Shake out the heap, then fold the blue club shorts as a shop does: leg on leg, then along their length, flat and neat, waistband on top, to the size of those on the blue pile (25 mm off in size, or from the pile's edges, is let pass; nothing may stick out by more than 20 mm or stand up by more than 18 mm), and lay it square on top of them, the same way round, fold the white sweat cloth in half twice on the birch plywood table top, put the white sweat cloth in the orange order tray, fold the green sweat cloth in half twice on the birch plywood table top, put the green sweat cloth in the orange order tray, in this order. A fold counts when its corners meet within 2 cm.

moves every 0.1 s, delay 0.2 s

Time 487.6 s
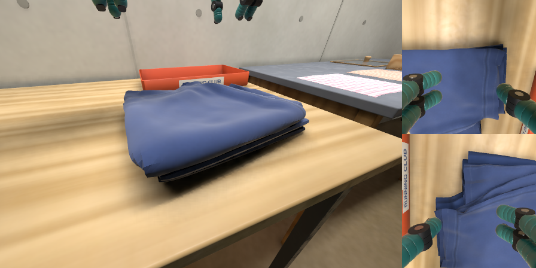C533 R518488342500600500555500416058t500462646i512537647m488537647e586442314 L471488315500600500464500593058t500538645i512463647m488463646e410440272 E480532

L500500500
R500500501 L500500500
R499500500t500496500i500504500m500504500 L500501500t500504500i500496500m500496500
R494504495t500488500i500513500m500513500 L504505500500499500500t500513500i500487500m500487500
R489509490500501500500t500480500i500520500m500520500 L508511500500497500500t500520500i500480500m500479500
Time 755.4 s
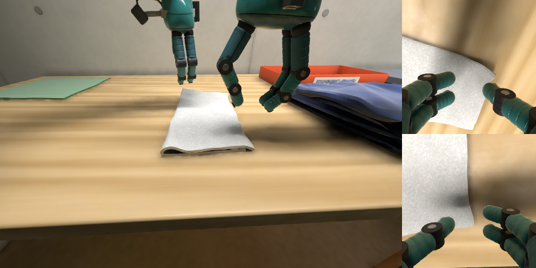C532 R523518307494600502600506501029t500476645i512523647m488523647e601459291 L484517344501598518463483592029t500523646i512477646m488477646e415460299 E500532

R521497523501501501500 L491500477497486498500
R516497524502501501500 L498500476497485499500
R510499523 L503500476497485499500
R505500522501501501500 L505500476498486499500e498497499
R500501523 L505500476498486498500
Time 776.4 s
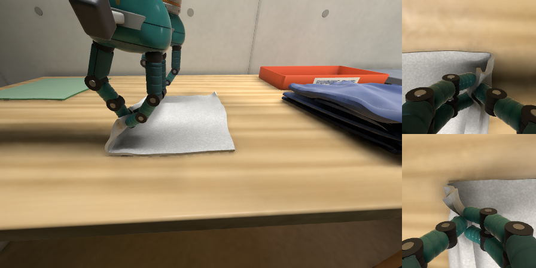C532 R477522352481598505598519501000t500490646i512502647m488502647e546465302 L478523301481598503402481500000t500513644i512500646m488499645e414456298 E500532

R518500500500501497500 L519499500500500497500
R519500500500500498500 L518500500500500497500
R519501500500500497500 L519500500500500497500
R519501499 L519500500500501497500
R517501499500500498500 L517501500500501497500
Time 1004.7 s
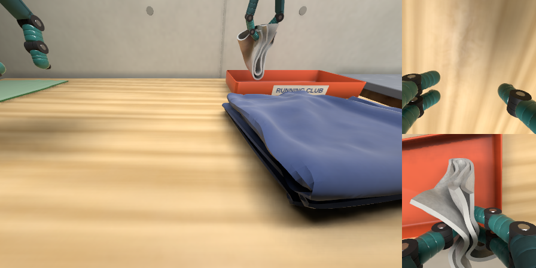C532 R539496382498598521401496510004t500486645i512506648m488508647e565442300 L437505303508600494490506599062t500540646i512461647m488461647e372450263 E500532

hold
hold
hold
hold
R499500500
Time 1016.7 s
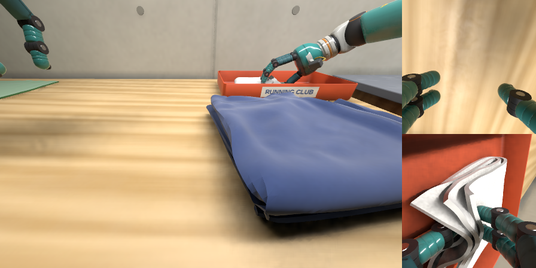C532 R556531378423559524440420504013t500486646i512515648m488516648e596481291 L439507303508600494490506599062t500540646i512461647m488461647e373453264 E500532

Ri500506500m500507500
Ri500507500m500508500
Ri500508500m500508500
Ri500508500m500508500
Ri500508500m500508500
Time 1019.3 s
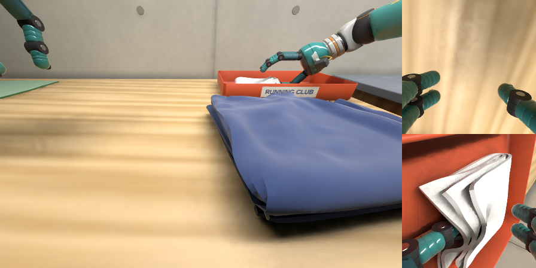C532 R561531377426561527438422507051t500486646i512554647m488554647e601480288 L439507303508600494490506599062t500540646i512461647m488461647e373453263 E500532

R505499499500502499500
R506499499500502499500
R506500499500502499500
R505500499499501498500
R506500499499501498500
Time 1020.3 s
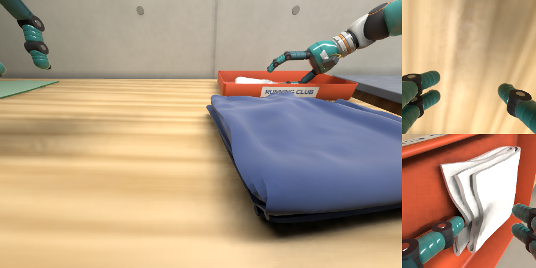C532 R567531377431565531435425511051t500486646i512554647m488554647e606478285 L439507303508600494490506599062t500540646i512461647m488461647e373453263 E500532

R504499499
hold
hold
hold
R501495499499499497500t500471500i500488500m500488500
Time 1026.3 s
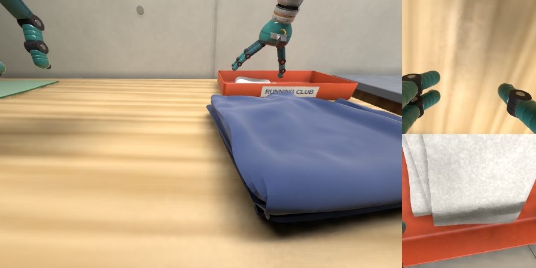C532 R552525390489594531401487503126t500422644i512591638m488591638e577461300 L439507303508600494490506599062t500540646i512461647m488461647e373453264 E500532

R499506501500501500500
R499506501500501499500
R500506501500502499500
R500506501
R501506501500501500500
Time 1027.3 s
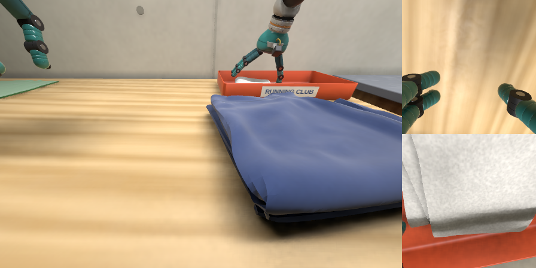C532 R552529394492594532401489508126t500422644i512591638m488591638e573463303 L439505305508600494490506599062t500540646i512461647m488461647e373451266 E500532

R500504501500501500500
R500502500
hold
hold
hold
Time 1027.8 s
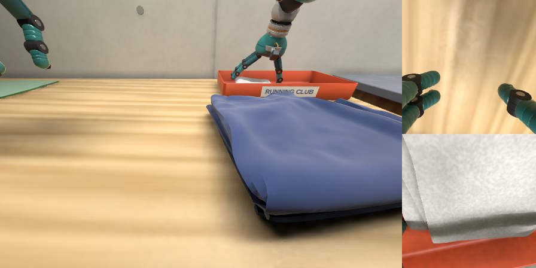C532 R552533392492595532401489510126t500422644i512591638m488591638e572466301 L439507303508600494490506599062t500540646i512461647m488461647e373453264 E500532

Rt500489494i500489506m500489506
Ri500488507m500488507
Ri500488506m500488506
Ri500491504m500491504
hold
hold
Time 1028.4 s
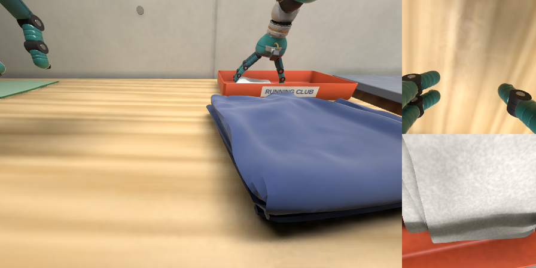C532 R552533392492595532401489510126t500412639i512577646m488576646e572466301 L439507303508600494490506599062t500540646i512461647m488461647e373453264 E500532

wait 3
R499495500
R498489499
R497486499
R497486499
R497486499
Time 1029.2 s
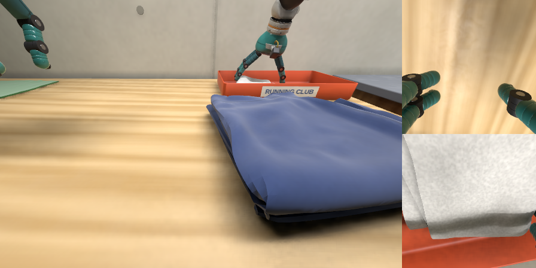C532 R552530391492594532401489510126t500412638i512575646m488575646e573463301 L439507303508600494490506599062t500540646i512461647m488461647e373452264 E500532

R497487499
R498492499
hold
hold
hold
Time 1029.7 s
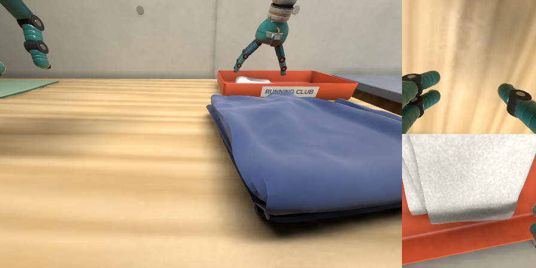C532 R550524391493594532401489510126t500412638i512575646m488575646e574460300 L439507303508600494490506599062t500540646i512461647m488461647e373453264 E500532

R505499497500500502500t500520507i500491500m500491500
R510498493500499504500t500525507i500487500m500487500
R515497488500499507500t500521505i500488500m500488500
R517497485500498510500t500512501i500489500m500489500
R517497486500498511500t500507500i500488500m500488500
R514499488500498511500i500488500m500488500
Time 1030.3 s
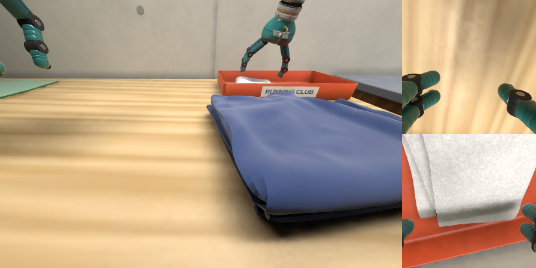C532 R556523386483593532403479508106t500437646i512560647m488560647e587459297 L439507303508600494490506599062t500540646i512461647m488461647e373453264 E500532

R510499491499498511500t500504500i500488500m500488500
R507500493499498510500t500506500i500488500m500488500
R504501495500498510500t500509500i500489500m500489500
R502502496500499511500t500510500i500495500m500495500
R500504497500499511500t500511500i500496500m500497500
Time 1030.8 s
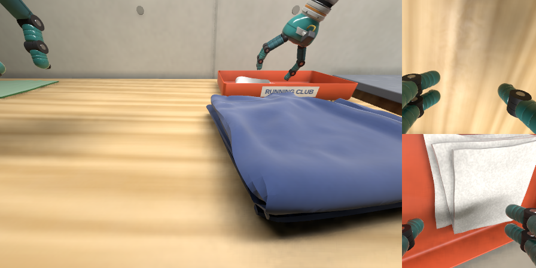C532 R560521384466589530407463505082t500444646i512543647m488543647e599460294 L439505305508600494490506599062t500540646i512461647m488461647e373451266 E500532

R499505498500499510500t500510500i500498500
R499505499500500509500t500499500i500499500
R499505499500500507500t500506499i500492499m500492499
Rt500503500i500499500m500499500
Rt500505500i500501500
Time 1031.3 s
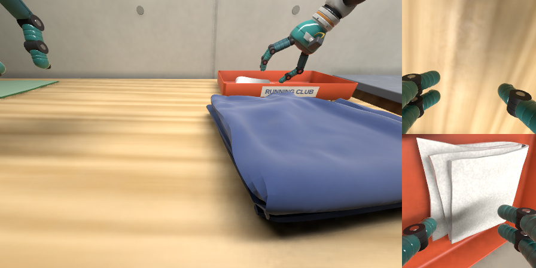C532 R560525380450581530416446505067t500455646i512538647m488539647e601468290 L439507303508600494490506599062t500540646i512461647m488461647e373452264 E500532

Rt500503500
Rt500502500
hold
R499502500
R499504500500500501500
R499505499
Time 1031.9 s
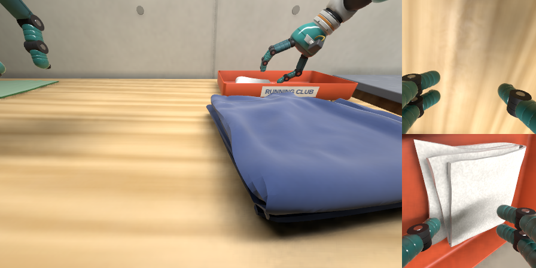C532 R560525380448580530417445504060t500461645i512538647m488538647e601468290 L439507303508600494490506599062t500540646i512461647m488461647e373453264 E500532

R499504499500499502500
R499504499
R499504499500500501500
R498503499500500501500
R499503499
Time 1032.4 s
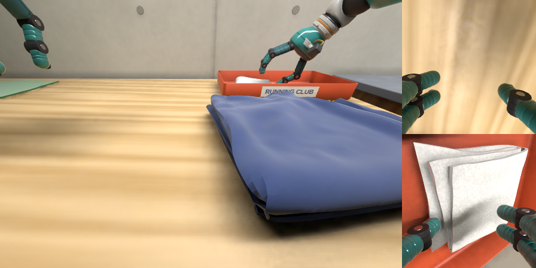C532 R559527380446579530418443504060t500461645i512538647m488538647e601470289 L439507303508600494490506599062t500540646i512461647m488461647e373453264 E500532

R499503500500500501500
hold
hold
hold
R499500500
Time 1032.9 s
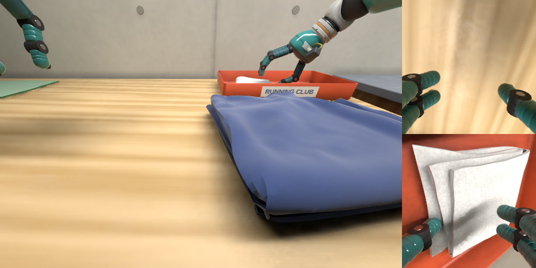C532 R558529380445578530419442504059t500461645i512538647m488538647e601471289 L439507303508600494490506599062t500540646i512461647m488461647e373453264 E500532

R497499500
R496499500
R496500500
R496500500
R496499500
R497499500501499499500
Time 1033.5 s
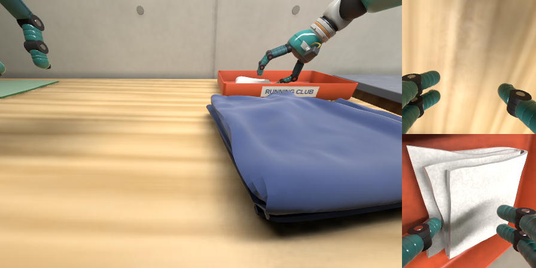C532 R557528380445578530419442504059t500461645i512538647m488538647e601471290 L439507303508600494490506599062t500540646i512461647m488461647e373453264 E500532

R498500500
R500500500500500500500
R500500500
hold
hold
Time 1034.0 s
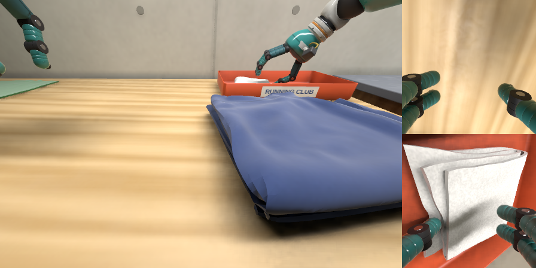C532 R556528380446578530418442503059t500461645i512538647m488538647e601470290 L439507303508600494490506599062t500540646i512461647m488461647e373453264 E500532

R499499500
R499498501
R499497501
R499497501500500501500
R499497500
R499497500
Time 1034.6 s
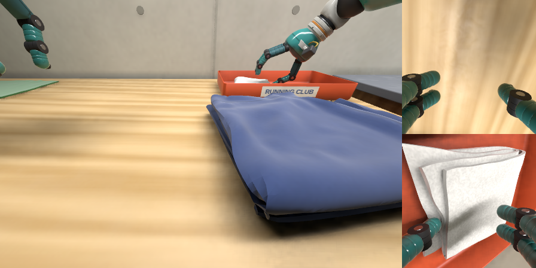C532 R555527380445578530419442503059t500461645i512538647m488538647e601470290 L439507303508600494490506599062t500540646i512461647m488461647e373453264 E500532

hold
hold
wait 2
R499499500
R499498500
R498496500
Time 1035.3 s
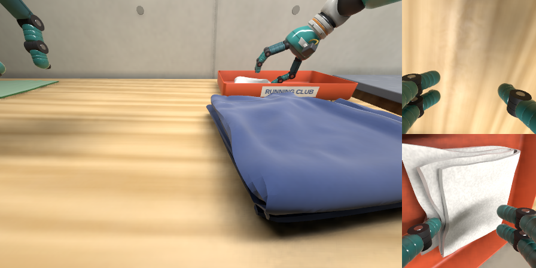C532 R555526380445578530419441503059t500461645i512538647m488538647e601470290 L439507303508600494490506599062t500540646i512461647m488461647e373453264 E500532

R498495500499500500500
R498495500
R498495500
R498496500
R499496500
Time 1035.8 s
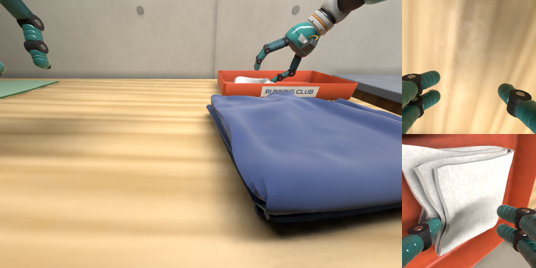C532 R554524380445578529419441504059t500461645i512538647m488538647e600468290 L439507303508600494490506599062t500540646i512461647m488461647e373453264 E500532

R499498500500500499500
hold
hold
hold
R500500500500500501500
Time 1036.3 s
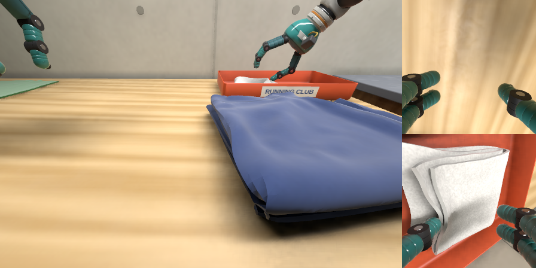C532 R553523380446579529418442504059t500461645i512538647m488538647e600467290 L439507303508600494490506599062t500540646i512461647m488461647e373453264 E500532

R501499500501500503500
R501499500501500505500
R502498500501499507500
R502498499502499510500
R502497499502499511500
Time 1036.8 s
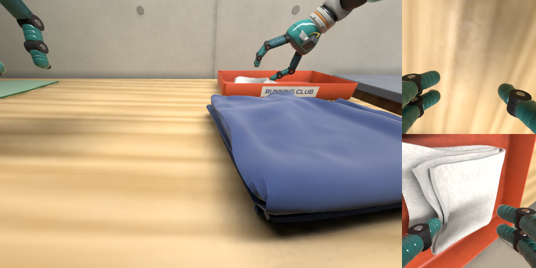C532 R554522380440574530423437503059t500461645i512538647m488538647e601469289 L439507303508600494490506599062t500540646i512461647m488461647e373453264 E500532

R502497499502499510500
R502497499502499510500
R502497499502498511500
R502497499502498511500
R502498500502499510500
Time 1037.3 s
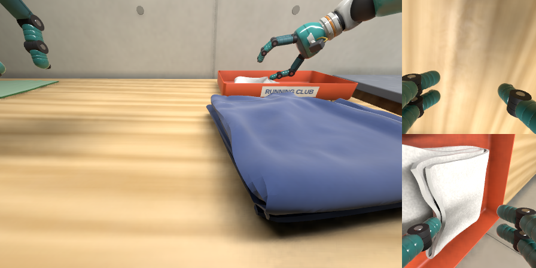C532 R555520379426560531437423498059t500461645i512538647m488538647e603475287 L439507303508600494490506599062t500540646i512461647m488461647e373453264 E500532

R501498500502499508500
R501499499501499506500
R500499499
R500500500
hold
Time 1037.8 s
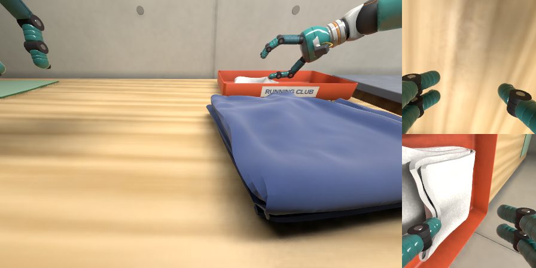C532 R555519379418549531447415495059t500461645i512538647m488538647e603480287 L439507303508600494490506599062t500540646i512461647m488461647e373453264 E500532

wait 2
R501500500
R503500500499501499500
R505500501499501498500
R505501501498500497500
R504502501498500496500
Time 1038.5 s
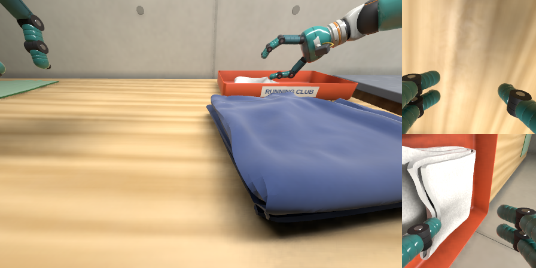C532 R556519379419550531446416496059t500461645i512538647m488538647e603479287 L439507303508600494490506599062t500540646i512461647m488461647e373452264 E500532

R503503501498501496500
R502504501497501496500
R501505501497501496500
R499505501497501496500
R500506501497501496500
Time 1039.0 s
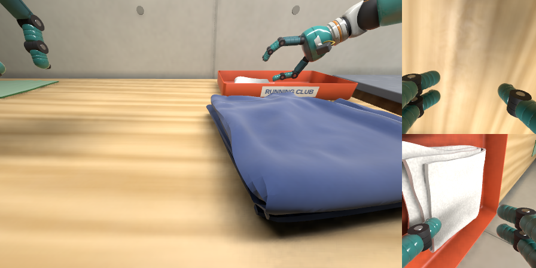C532 R558519383423557529440420500059t500461645i512538647m488538647e601475292 L439505305508600494490506599062t500540646i512461647m488461647e373451266 E500532

R500505501498500496500
R498504501498500496500
R496504501498501497500
R496503501498501497500
R496503500
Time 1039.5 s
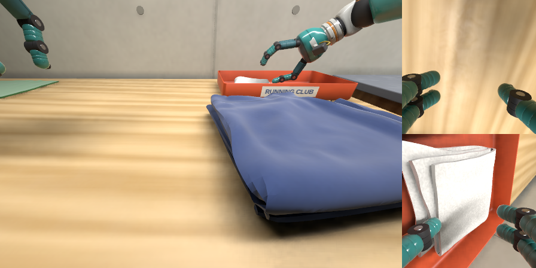C532 R557522383428564527435424505059t500461645i512538647m488538647e599474293 L439505305508600494490506599062t500540646i512461647m488461647e373451266 E500532

R497502500499500499500
hold
hold
R501500500500500497500t500502500i500498500m500497500
R503500500500500494500t500504500i500497500
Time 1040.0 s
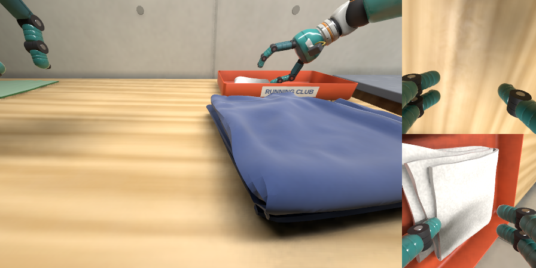C532 R556525380429566527433426506059t500461645i512538647m488538647e598475291 L439507303508600494490506599062t500540646i512461647m488461647e373453264 E500532

R503500500500500490500t500514498i500489499m500489499
R503502500500500487500t500502500i500498500m500498500
R501502500500500486500t500512497i500490498m500489498
R500503500499500487500t500496501i500502501m500502501
R499503501499500487500
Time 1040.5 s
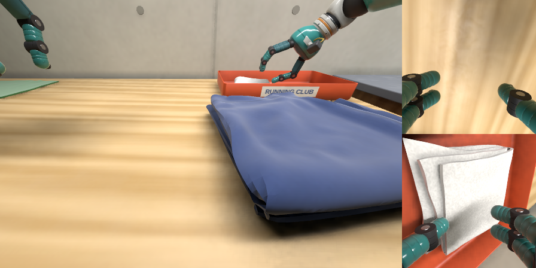C532 R557524383443578526420440506044t500470645i512531646m488530646e599468294 L439505305508600494490506599062t500540646i512461647m488461647e373451266 E500532

R499504501499500486500i500504501m500505501
R498504500499501486500
R497504500499501486500
R497506500499501487500
R496509501499501487500
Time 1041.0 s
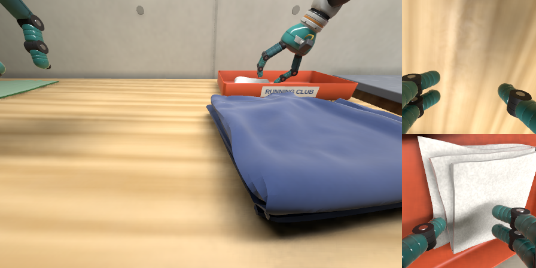C532 R557528381465590525408462508049t500466646i512533647m488533647e594464294 L439507303508600494490506599062t500540646i512461647m488461647e373453264 E500532

R496509501498501489500
R497506501499501492500
R499504500
R500502500500500499500
hold
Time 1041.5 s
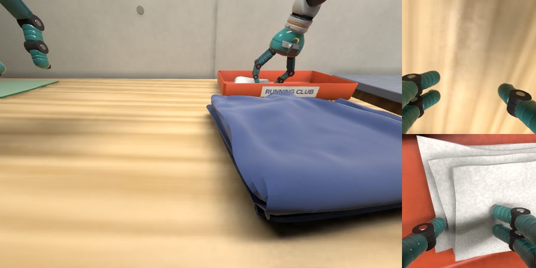C532 R556532381481595524403478510050t500466646i512533647m488533647e588463296 L439507303508600494490506599062t500540646i512461647m488461647e373453264 E500532

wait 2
R499500500
R497499499
R496499499500500501500
R496499500
R496499500
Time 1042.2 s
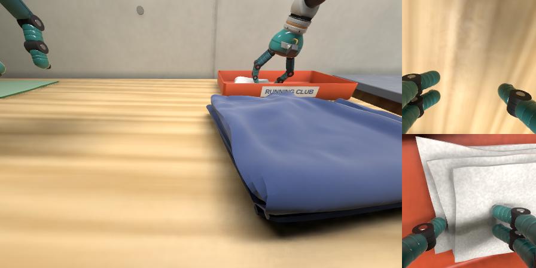C532 R555530383481595524403478509050t500466646i512533647m488533647e588461299 L439505305508600494490506599062t500540646i512461647m488461647e373451266 E500532

R495499500499500501500
R496500499
R498500500
hold
hold
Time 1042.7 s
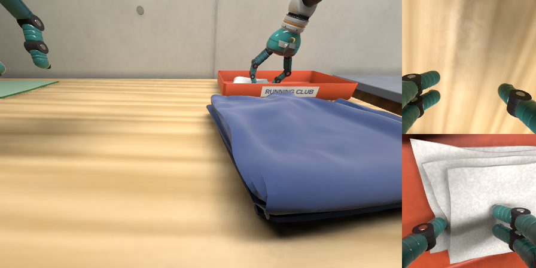C532 R553531380480595523403477510050t500466646i512533647m488533647e587463297 L439507303508600494490506599062t500540646i512461647m488461647e373453264 E500532

hold
R500500500501499501500
R500499500501499503500
R501498499501499506500
R502497499501499509500
R502497499501499511500
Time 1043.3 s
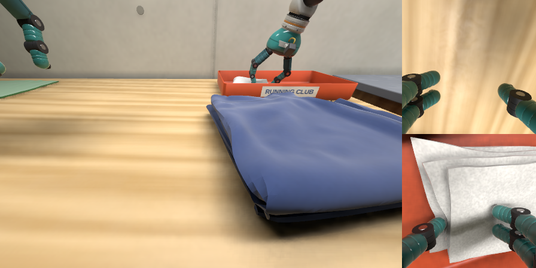C532 R553531381475594524404472509050t500466646i512533647m488533647e589463296 L439507303508600494490506599062t500540646i512461647m488461647e373453264 E500532

R502496500501499512500
R502497500502499512500
R502497499502499512500
R502497499501499512500
R502497499501499512500
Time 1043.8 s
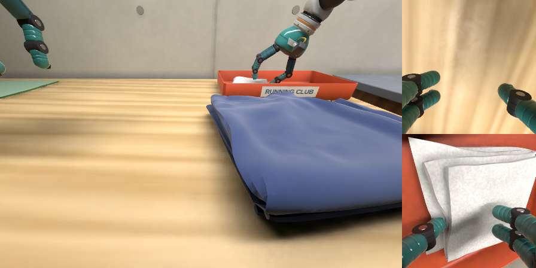C532 R554527383457587526411454506050t500466646i512533647m488533647e596466296 L439505305508600495490506599062t500540646i512461647m488461647e373451266 E500532

R502497500502499512500
R503497500502499512500
R503498499502499512500
R503498499502499512500
R503498499502499512500
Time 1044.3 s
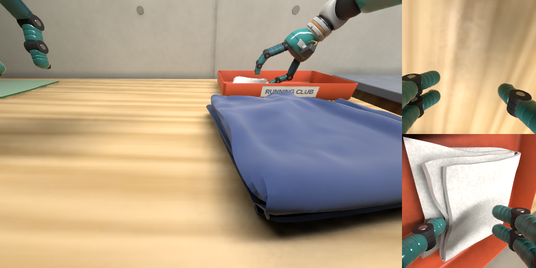C532 R555527380437573527425434503050t500466646i512533647m488533647e599473290 L439507303508600494490506599062t500540646i512461647m488461647e373453264 E500532

R502499500502499511500
R502500500501499508500
R501499499501499506500
R500499500501500504500
hold
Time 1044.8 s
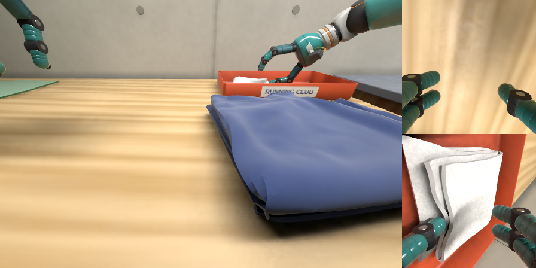C532 R555524383425560527437422499050t500466646i512533647m488533647e599477292 L439505305508600494490506599062t500540646i512461647m488461647e373451266 E500532

hold
hold
R500500500500500501500
R500500500499500503500
R501500500499500505500
R501499500499501507500
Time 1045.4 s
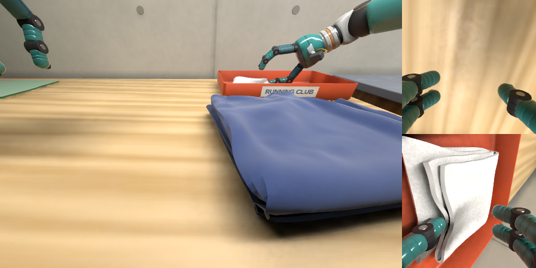C532 R555525380423557528441420500050t500466646i512533647m488533647e598480290 L439507303508600494490506599062t500540646i512461647m488461647e373453264 E500532

R501498500499501508500
R501498500499501508500
R501498500499501509500
R500498501499501509500
R500497501499501508500
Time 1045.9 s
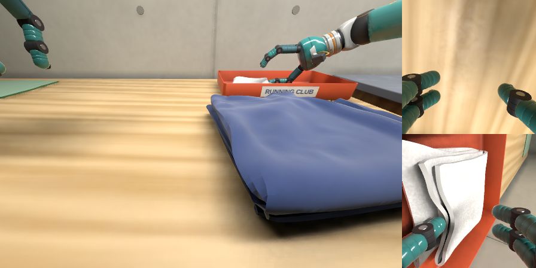C532 R556523383416547528451413502050t500466646i512533647m488533647e596481293 L439505305508600495490506599062t500540646i512461647m488461647e373451266 E500532

R500497500499501508500
R501498500499501509500
R500498500499502509500
R499497500500502507500
R501498500500502506500
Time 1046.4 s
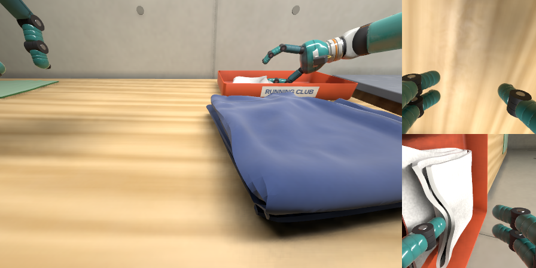C532 R556523380410533529467406504050t500466646i512533647m488533647e589486293 L439507303508600494490506599062t500540646i512461647m488461647e373453264 E500532

hold
hold
hold
R500499500
hold
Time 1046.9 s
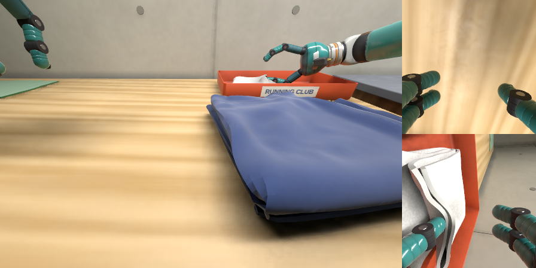C532 R556520383409527531473404505050t500466646i512533647m488533647e590485295 L439505305508600494490506599062t500540646i512461647m488461647e373451266 E500532

hold
hold
hold
R498501501499500499500
R496501501499499498500
R495501501500499496500
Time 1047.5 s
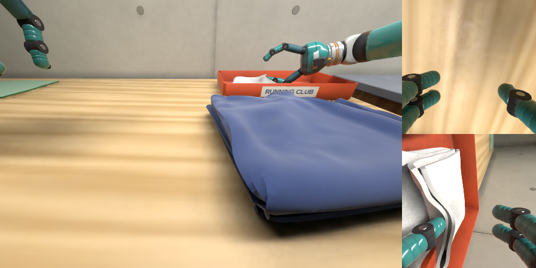C532 R556522380409528531473404506050t500466646i512533647m488533647e590487292 L439507303508600494490506599062t500540646i512461647m488461647e373453264 E500532

R495502501500499495500
R495502501499499495500
R494501501499499494500
R494502501500499492500
R495502501500499492500
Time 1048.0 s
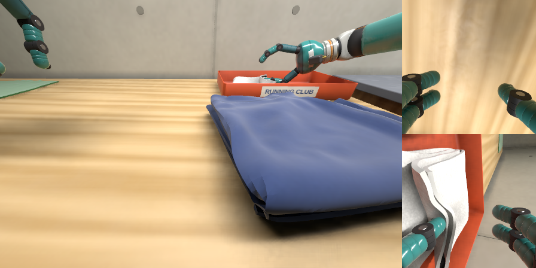C532 R552521384412538528462407506050t500466646i512533647m488533647e591484295 L439505305508600494490506599062t500540646i512461647m488461647e373451266 E500532

R495502500500499492500
R495502500500499492500
R496502500500499493500
R496502500499499494500
R497502500499499495500
